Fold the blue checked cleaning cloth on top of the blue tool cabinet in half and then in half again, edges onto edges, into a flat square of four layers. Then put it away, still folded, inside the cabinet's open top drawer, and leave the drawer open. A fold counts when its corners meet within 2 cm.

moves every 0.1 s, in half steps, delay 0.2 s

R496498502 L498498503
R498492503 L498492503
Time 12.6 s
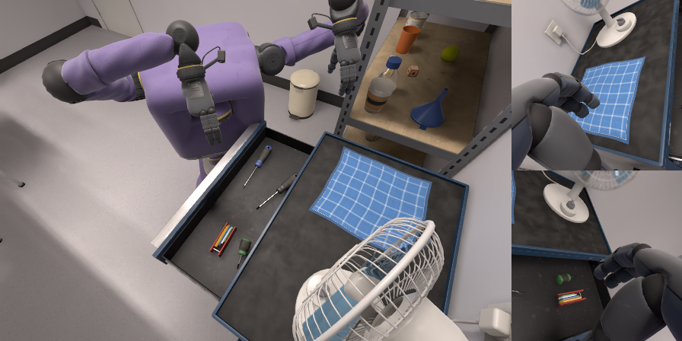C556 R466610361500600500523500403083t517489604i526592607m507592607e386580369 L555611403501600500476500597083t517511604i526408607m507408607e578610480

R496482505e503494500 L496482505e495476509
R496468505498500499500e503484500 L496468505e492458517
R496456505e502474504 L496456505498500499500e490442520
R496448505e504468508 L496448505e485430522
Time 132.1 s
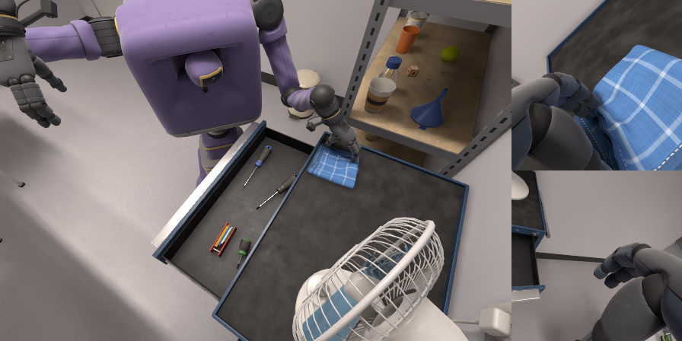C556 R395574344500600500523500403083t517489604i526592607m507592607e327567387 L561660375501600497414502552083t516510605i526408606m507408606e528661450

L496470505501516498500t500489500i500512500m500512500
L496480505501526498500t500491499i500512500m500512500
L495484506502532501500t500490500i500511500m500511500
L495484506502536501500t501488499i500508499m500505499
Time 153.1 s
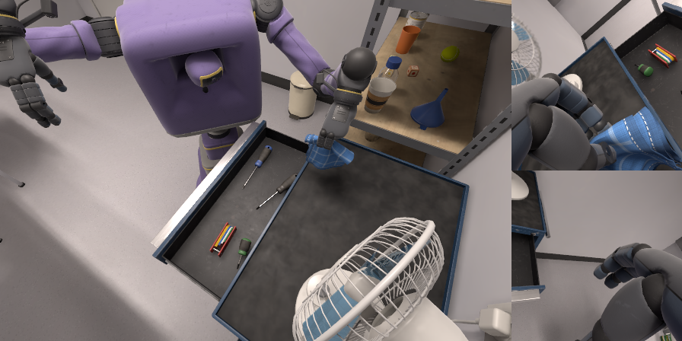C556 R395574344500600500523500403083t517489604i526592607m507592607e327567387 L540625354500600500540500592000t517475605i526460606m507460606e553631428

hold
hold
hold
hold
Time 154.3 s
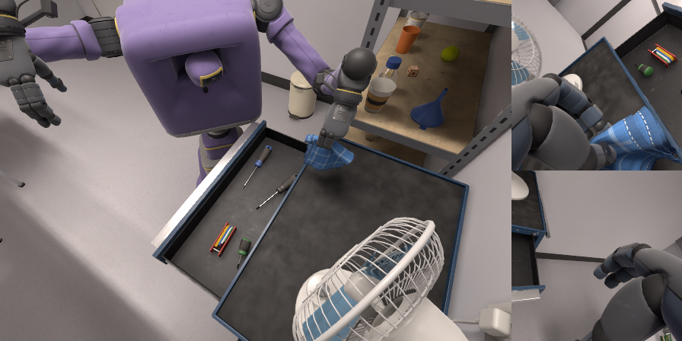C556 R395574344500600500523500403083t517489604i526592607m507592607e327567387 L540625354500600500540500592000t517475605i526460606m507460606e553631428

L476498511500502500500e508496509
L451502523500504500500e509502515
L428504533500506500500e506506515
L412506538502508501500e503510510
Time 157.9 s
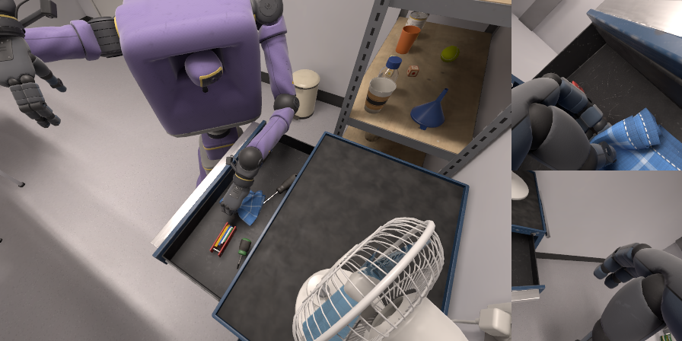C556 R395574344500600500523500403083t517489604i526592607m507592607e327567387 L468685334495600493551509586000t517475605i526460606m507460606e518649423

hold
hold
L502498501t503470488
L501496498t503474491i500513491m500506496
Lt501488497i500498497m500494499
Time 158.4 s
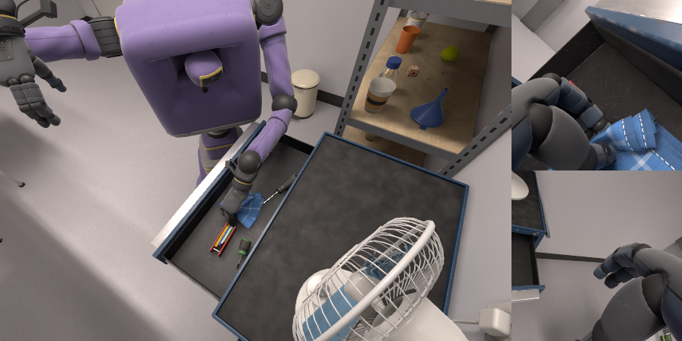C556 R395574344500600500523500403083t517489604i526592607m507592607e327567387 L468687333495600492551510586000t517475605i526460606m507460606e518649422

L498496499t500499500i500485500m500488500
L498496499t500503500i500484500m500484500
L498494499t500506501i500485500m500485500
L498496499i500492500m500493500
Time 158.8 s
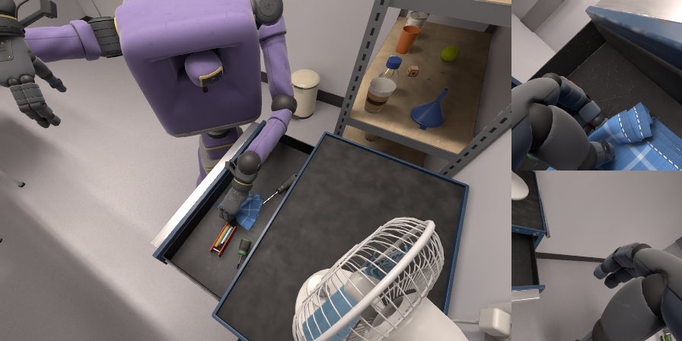C556 R395574344500600500523500403083t517489604i526592607m507592607e327567387 L468686332495600492551510586009t517473605i526449606m507449606e517649421

L498494499t500502500i500498500m500498500
L499480502503500500500
L502466504505500497500i500501500
L502454504507500495500m500501500
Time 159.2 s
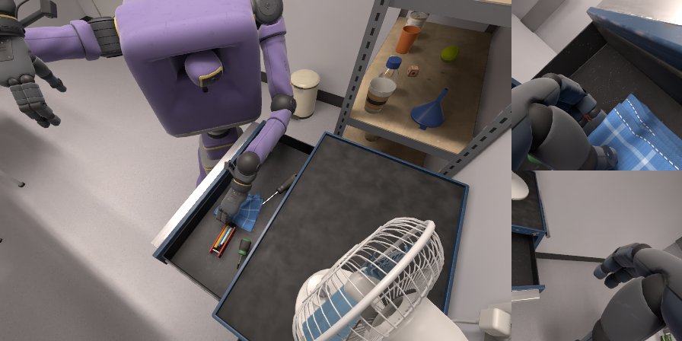C556 R395574344500600500523500403083t517489604i526592607m507592607e327567387 L467686332495600492551509586020t517477606i526441606m507441606e517648421

L505448507509500495500
L507446513508500496500
L513448523505500497500
L525450540504500498500
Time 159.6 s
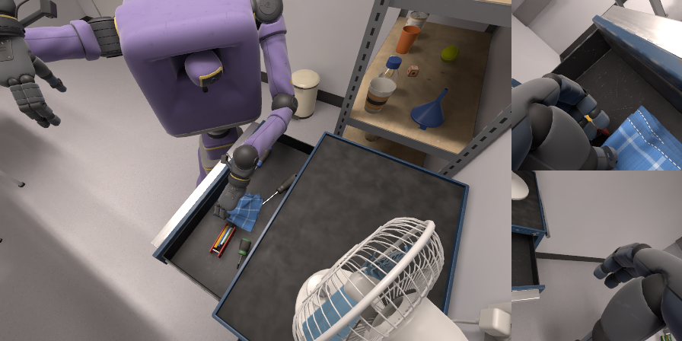C556 R395574344500600500523500403083t517489604i526592607m507592607e327567387 L468676333498600498551503586019t517477605i526442606m507442606e517645418

L536448554e552498518
L540446565e561498525
L542446569e556500529
L540450565
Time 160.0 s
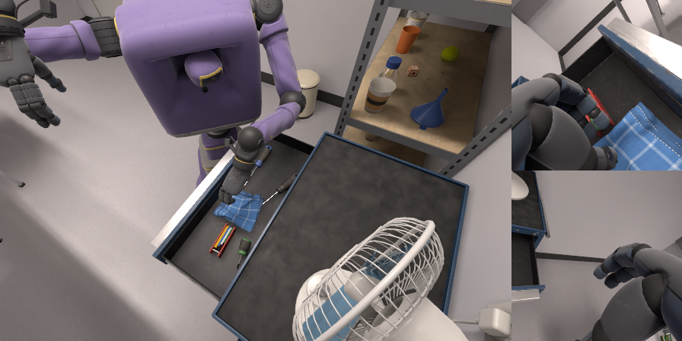C556 R395574344500600500523500403083t517489604i526592607m507592607e327567387 L474665341500600500551500586019t517477605i526442606m507442606e525645420

L537456557
L528466545501502498500
L518476532
L510486516
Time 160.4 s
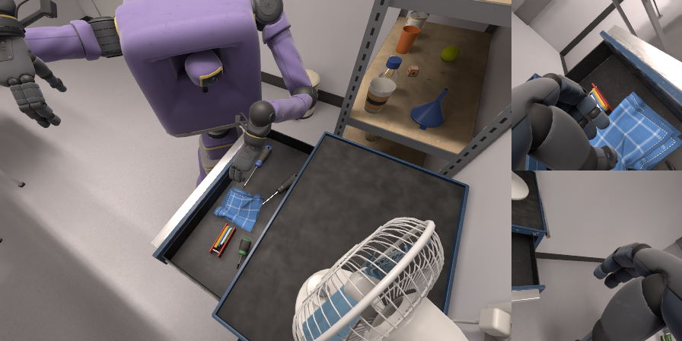C556 R395574344500600500523500403083t517489604i526592607m507592607e327567387 L482655354499600500550501586019t517477605i526442606m507442606e536645426

L504494508502500501500
L500498503
hold
L499500502t500496500i500504500m500504500
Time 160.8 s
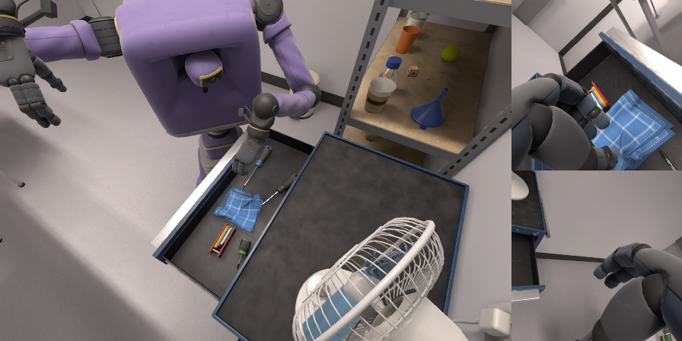C556 R395574344500600500523500403083t517489604i526592607m507592607e327567387 L484653357500600500551500586019t517477605i526442606m507442606e539644428

L490512497500494500500t500494499i500504499m500502500
L480530490500488500500t500497500i500503500m500503500
L468548485500484500500t500492498i500506498m500503499
L461560482500480500500t500501501i500501501m500501501
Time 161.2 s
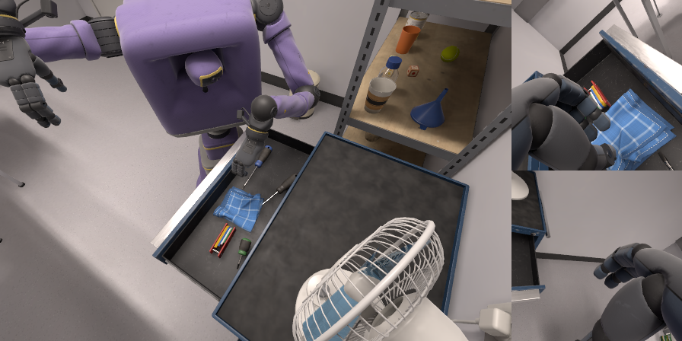C556 R395574344500600500523500403083t517489604i526592607m507592607e327567387 L482657356499600501547500588012t517473605i526445606m507445606e536646428

L458564479500478500500t500494498i500505498m500502499
L458566479498478499500t500504501i500498501m500498501
L464560482498478499500t500502501
L468554485500482500500i500498501m500498501
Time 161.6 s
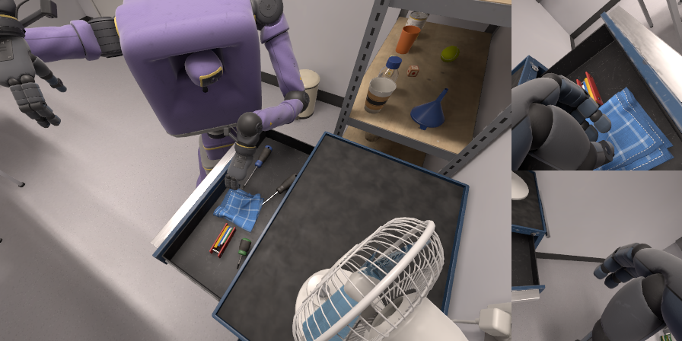C556 R395574344500600500523500403083t517489604i526592607m507592607e327567387 L473671351500600501533499594006t517470604i526448605m507448605e526651428

L479540491499488502500
L488530496t500501500
L496524499498498499500
L499522502
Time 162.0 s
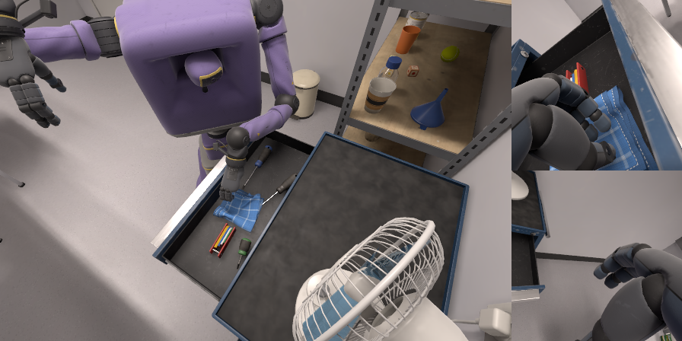C556 R395574343500600500523500403083t517489604i526592607m507592607e327567387 L468680348499600501524500597012t517473606i526446606m507446606e520653429

L500522503
L502524504
L503518505
L504510508
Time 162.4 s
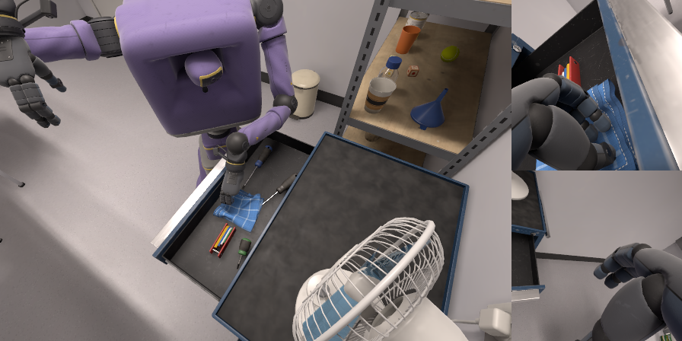C556 R395574344500600500523500403083t517489604i526592607m507592607e327567387 L467685348500600500523500597012t517474606i526446606m507446606e519655430

L504502511
L503500512
L503500510
hold
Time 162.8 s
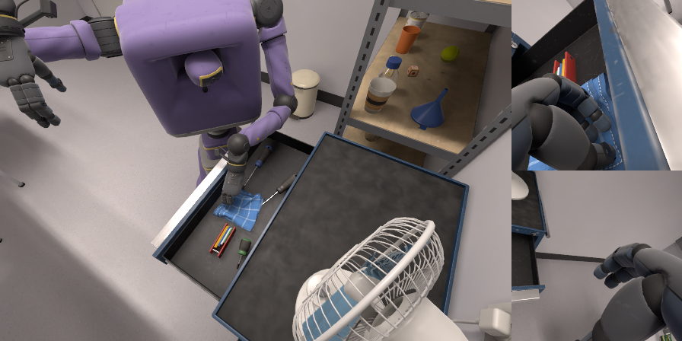C556 R395574344500600500523500403083t517489604i526592607m507592607e327567387 L468688350500600500523500597012t517474606i526446606m507446606e519656432

hold
hold
L502482504
L502464504
L502450501
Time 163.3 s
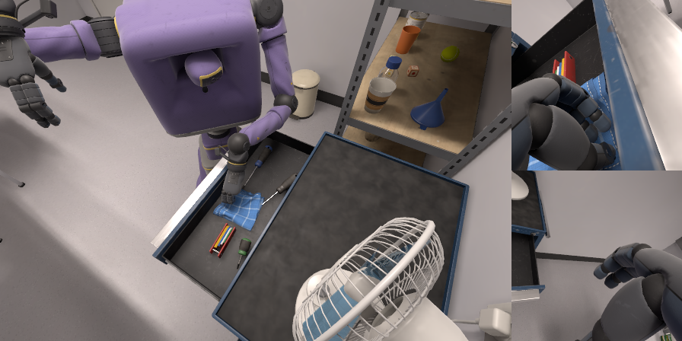C556 R395574344500600500523500403083t517489604i526592607m507592607e327567387 L468687350500600500523500597012t517474605i526446606m507446606e520656432

L503444502t500506500i500494500m500494500
L511440506500506500500t500509500i500491500m500491500
L521438512500512500500
L536428516500518500500
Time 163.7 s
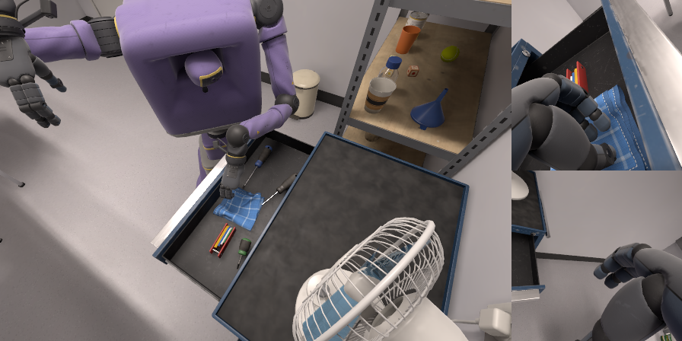C556 R395574344500600500523500403083t517489604i526592607m507592607e327567387 L469676351500600500525500597021t517478606i526442607m507442607e521654429

L547420522499526502500
L553418524499528502500
L548426523502526501500
L536442518502520501500
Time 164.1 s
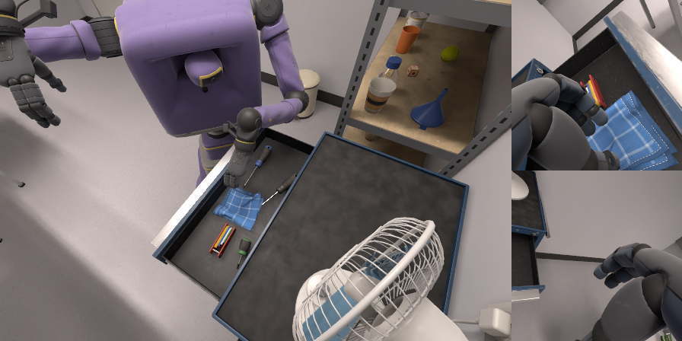C556 R395574344500600500523500403083t517489604i526592607m507592607e327567387 L477662354500600500539501592030t517482605i526437606m507437606e529650428

L524458514500514500500
L514478508
hold
hold
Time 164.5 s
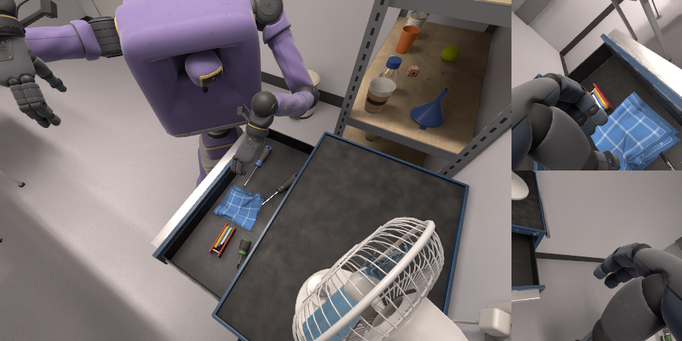C556 R395574344500600500523500403083t517489604i526592607m507592607e327567387 L484651357500600500551500586030t517482605i526437606m507437606e538644427

hold
L490512497500498500500t500495500i500505500m500505500
L481530492500494500500
L471550488500488500500t500495500i500505500m500505500
L465562483500486500500t500496500i500505500m500505500
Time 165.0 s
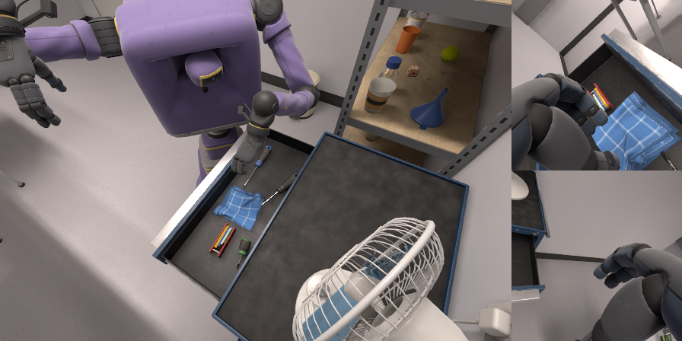C556 R395574344500600500523500403083t517489604i526592607m507592607e327567387 L483652357500600500550500586028t517482605i526438606m507438606e537645427

L462566483500486500500t500496500i500504500m500504500
L461568482500486500500
L465564483500486500500t500497499i500503499
L470556486500486500500t501490498i500507498m500504499
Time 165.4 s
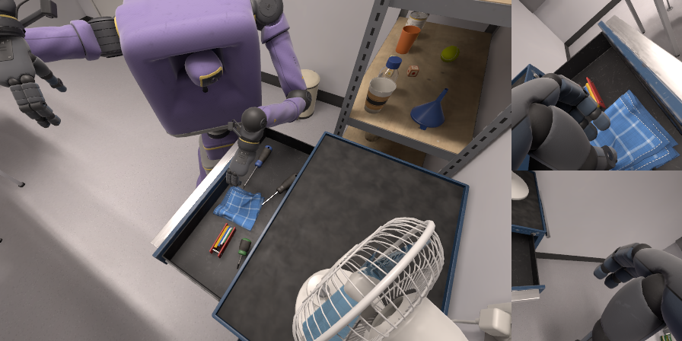C556 R395574344500600500523500403083t517489604i526592607m507592607e327567387 L475667352500600501541499591015t517476606i526445606m507445606e528651428

L481544492t500497499i500502499m500501499
L490532497497496500500t500493498i500505498m500502499
L496524499t499504501i500497501m500497501
L497522500500498500500
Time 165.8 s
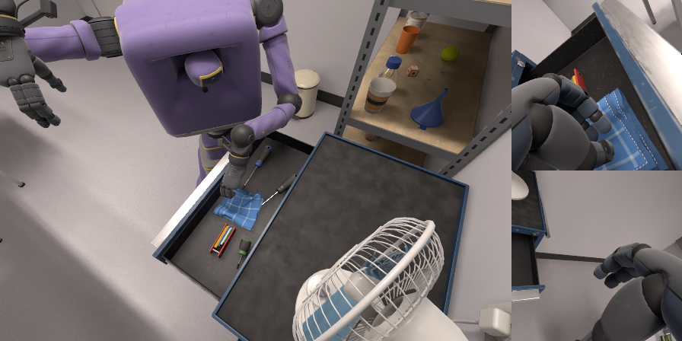C556 R395574344500600500523500403083t517489604i526592607m507592607e327567387 L469678349500600501534499594006t517469604i526449605m507449605e522653429

L500522503
L502522504
L503518505
L502514507
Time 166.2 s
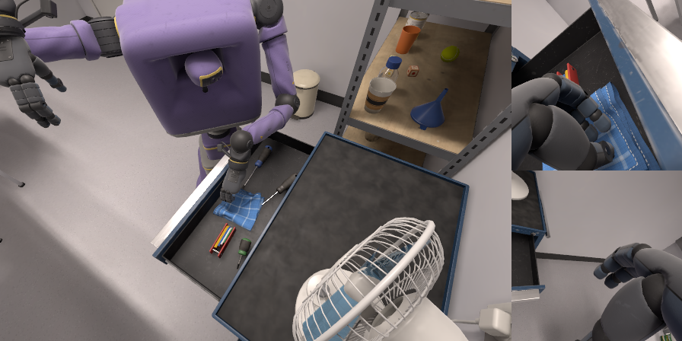C556 R395574344500600500523500403083t517489604i526592607m507592607e327567387 L468683349500600501532499595011t517472605i526446606m507446606e521654430

L503506510
L506500512
hold
L501498506
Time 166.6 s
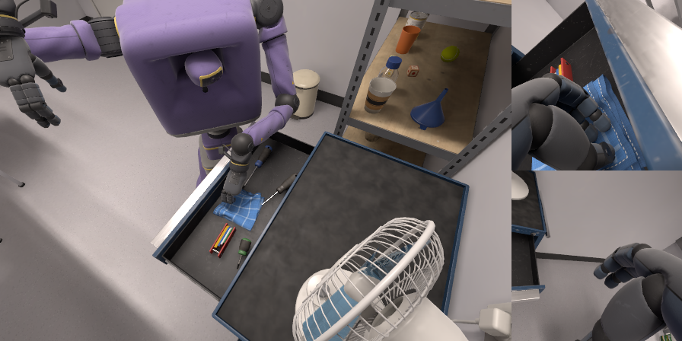C556 R395574344500600500523500403083t517489604i526592607m507592607e327567387 L469687350500600501533500595012t516473605i526446606m507446606e521655432

hold
hold
L507482498t500507500i500494500m500494500
L509470495499502502500t500518500i500483500m500483500
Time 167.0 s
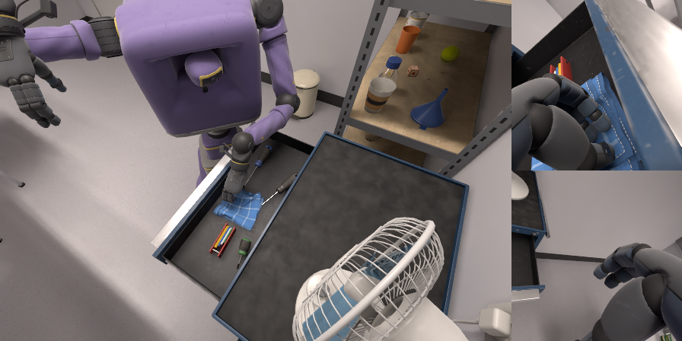C556 R395574344500600500523500403083t517489604i526592607m507592607e327567387 L469687351500600501532500595012t516473605i526446606m507446606e522656433

L508474493504508508500m500485500
L501486496509514515500m500489500
L498494493511518519500
L495496493513522523500i500498500
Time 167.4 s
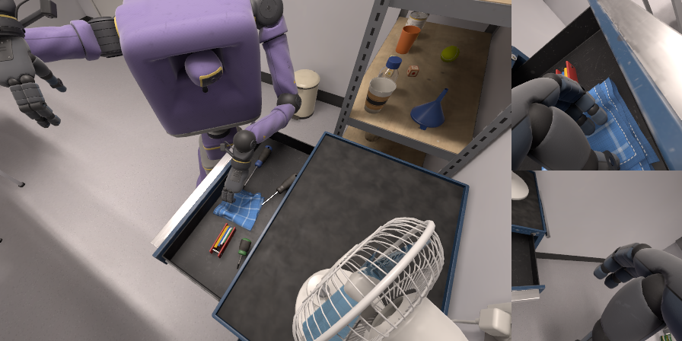C556 R395574344500600500523500403083t517489604i526592607m507592607e327567387 L470683350497600502535499594038t516486606i526433607m507433607e523654431

L494496495511522524500
L492498494511522524500
L492498494511522524500
L492498494513522526500
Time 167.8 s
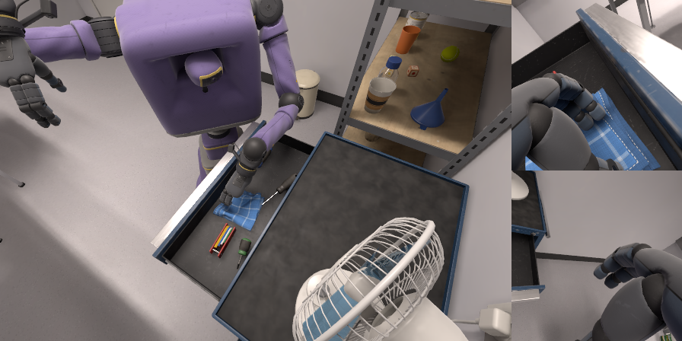C556 R395574344500600500523500403083t517489604i526592607m507592607e327567387 L468682349481597514551498586047t516491605i526429607m507429607e524651427

L492498494513522523500
L494500495511520521500
L494500495509516517500
L496504499506512512500
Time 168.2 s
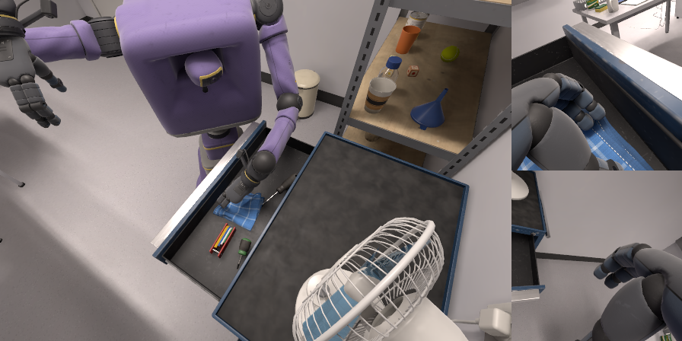C556 R395574344500600500523500403083t517489604i526592607m507592607e327567387 L466683347469592526564500577047t516491605i526429607m507429607e522648422

L494506501502506507500
L495512503
L495512506
L497514508
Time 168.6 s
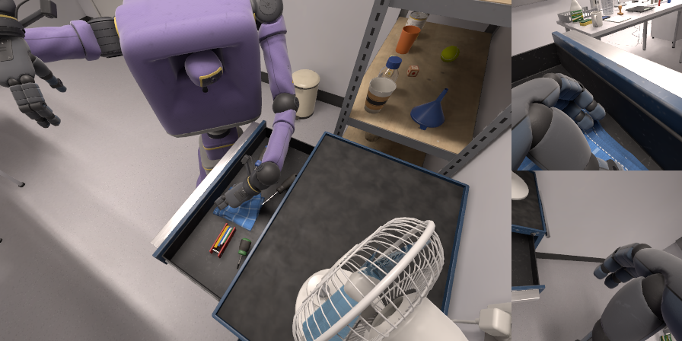C556 R395574344500600500523500403083t517489604i526592607m507592607e327567387 L464684347463587534571503570047t516491605i526429607m507429607e518646418

L496514505
L496514505
L499508504
hold
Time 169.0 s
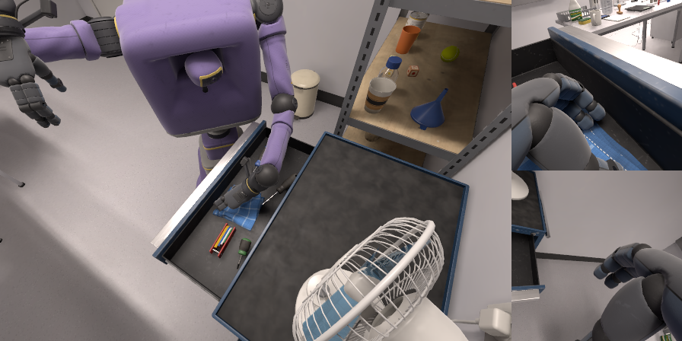C556 R395574344500600500523500403083t517489604i526592607m507592607e327567387 L463688347463587534571503570047t516491605i526429607m507429607e516646419

hold
Lm500499500
hold
L501500506
L501492506
L499484504
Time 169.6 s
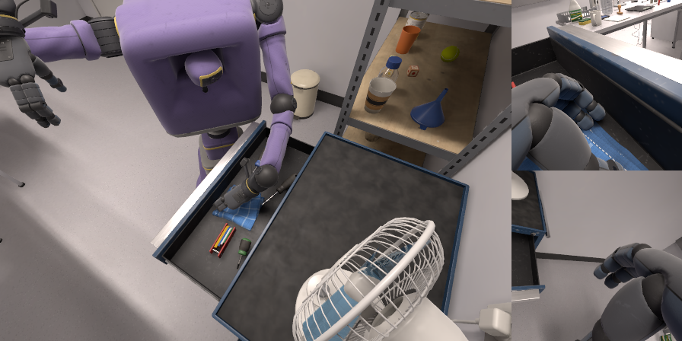C556 R395574344500600500523500403083t517489604i526592607m507592607e327567387 L463688347463587533571504570047t516491605i526429606m507429606e516646419

L496484505496502502500
L493490505492502504500
L496504505
L500510503
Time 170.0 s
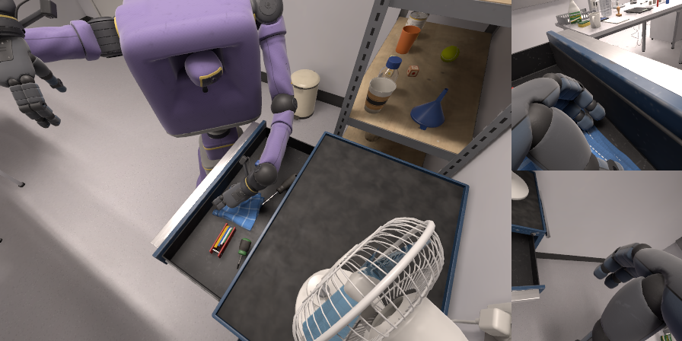C556 R395574344500600500523500403083t517489604i526592607m507592607e327567387 L462686348462587531571506570047t516491605i526428607m507428607e517647420

L500510503
L500508503
L500506503
Lt499504500i500496500m500496500
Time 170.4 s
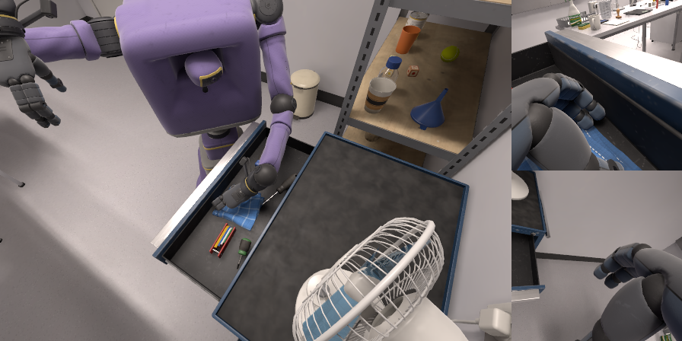C556 R395574344500600500523500403083t517489604i526592607m507592607e327567387 L461688348462587531571507570048t517491605i526428607m507428607e516648420

L503504505t499505500m500495500
L504504508m500495500
L505504509t498505500m500496500
L505504509t497505500
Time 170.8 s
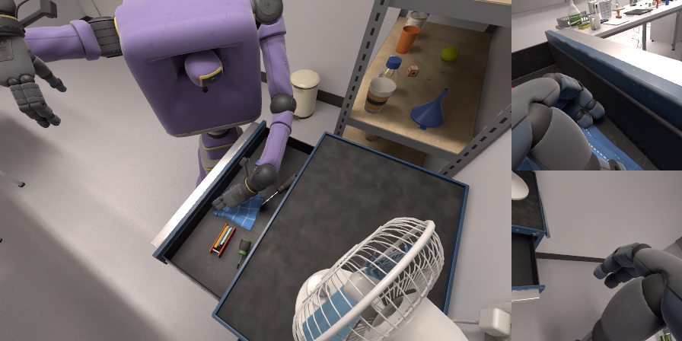C556 R395574344500600500523500403083t517489604i526592607m507592607e327567387 L462688348462587531571506570052t518493605i526425606m507425606e516647420

Lt497505500
Lt497505500
L503504505
L503504505500502497500t496503500m500501500
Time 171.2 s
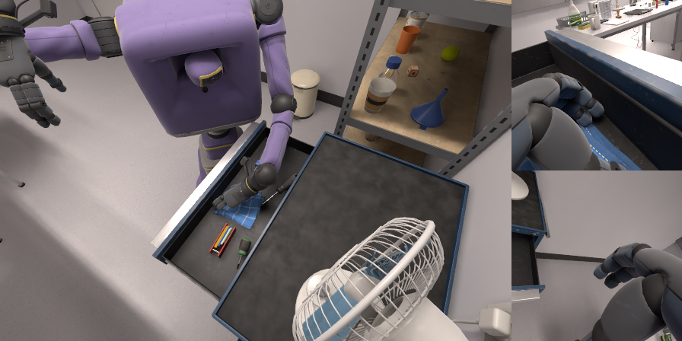C556 R395574344500600500523500403083t517489604i526592607m507592607e327567387 L462688348462587531571506570056t518495606i526424606m507424606e517648420

hold
L503504505500500500500t497501500
Lt498495500i500503500m500502500
L505502504502502497500t499490500i500507500m500503500
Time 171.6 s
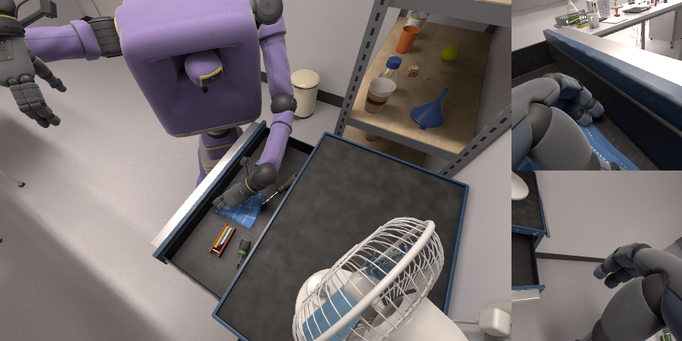C556 R395574344500600500523500403083t517489604i526592607m507592607e327567387 L462688348463587531572505569057t518497606i526424606m507424606e517648420

L504500501505504494500t499486500i500509500m500504500
Lt499490500m500504500
L502502504
L504502508t499502500i500501500m500498500
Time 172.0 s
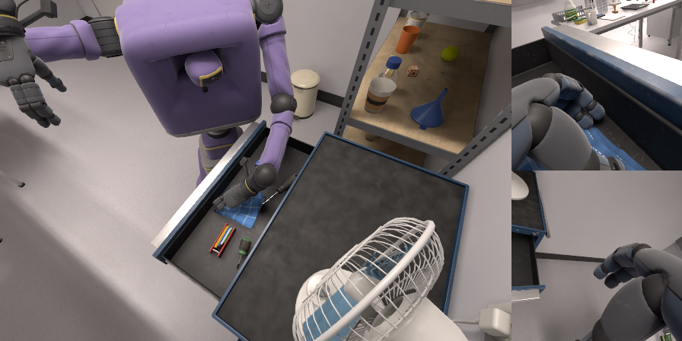C556 R395574344500600500523500403083t517489604i526592607m507592607e327567387 L462688348465588534573502568043t518487606i526429607m507429607e517646419

Lt499510500i500494500m500493500
L507504508t499515500i500490500m500490500
Lt500514499i500491500m500490500
L503502505t500511499m500492500
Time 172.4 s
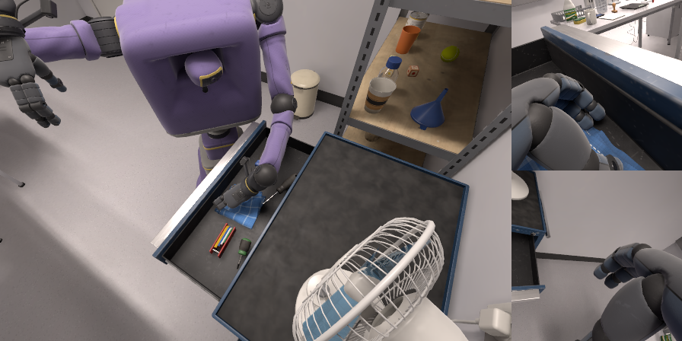C556 R395574344500600500523500403083t517489604i526592607m507592607e327567387 L463688349465588534573503568051t517492606i526426606m507426606e517647419

Lt500508499m500494500
Lm500495500
Lt499503499
hold
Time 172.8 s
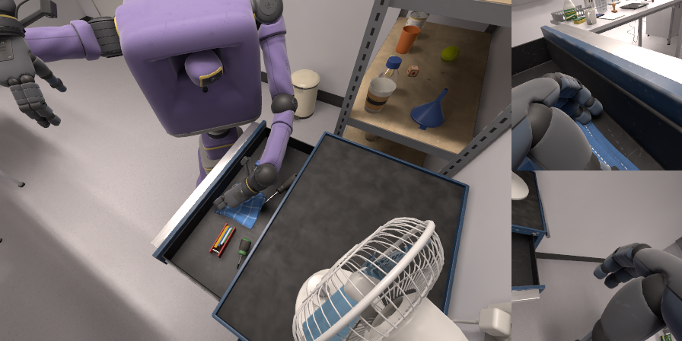C556 R395574344500600500523500403083t517489604i526592607m507592607e327567387 L463688349465588534573503568067t517502605i526420606m507420606e517647419

L503490502t500497500i500502500m500499500
L506474502t500492501i500505500m500503500
L508460499t500489502i500508500m500505500
L510454500500502500500t500499500i500499500m500499500
L515448507497498495500t500503500i500497500m500497500e530490501
